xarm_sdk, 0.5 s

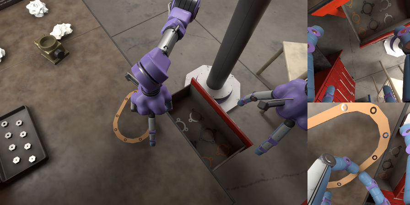R 729 -381 916, 2 0 -100, -25 97 -1, 7, tips 0 -13 163, 121 0 174, 0 14 163, -121 0 174. L 737 10 1061, 0 0 -100, -42 -91 0, 195, tips 0 110 179, 110 0 179, 0 -110 179, -110 0 179. Camera 1031 -294 1635, -43 -11 -89, -22 98 -2
right.set_servo_cartesian([728.6, -381.2, 916.5, -179.6, 0.8, -165.3])
right.set_gripper_position(33)
right.move_thumb(0.0, -13.1, 163.4)
right.move_index(120.7, -0.1, 174.2)
right.move_middle(0.1, 14.0, 162.9)
right.move_ring(-120.7, -0.1, 174.1)
left.set_servo_cartesian([737.3, 9.5, 1060.6, -180.0, 0.0, -24.8])
left.set_gripper_position(850)
left.move_thumb(0.0, 109.8, 178.8)
left.move_index(109.9, 0.0, 178.8)
left.move_middle(0.0, -109.9, 178.8)
left.move_ring(-109.9, 0.0, 178.8)

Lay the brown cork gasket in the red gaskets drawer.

right.set_servo_cartesian([651.9, -297.8, 916.0, -177.4, 4.9, -157.5])
right.set_gripper_position(0)
right.move_thumb(0.0, -8.5, 160.0)
right.move_index(120.8, -0.1, 174.1)
right.move_middle(0.1, 8.8, 159.5)
right.move_ring(-120.8, -0.1, 174.1)
left.set_servo_cartesian([737.3, 9.7, 1060.8, -179.9, 0.0, -24.8])
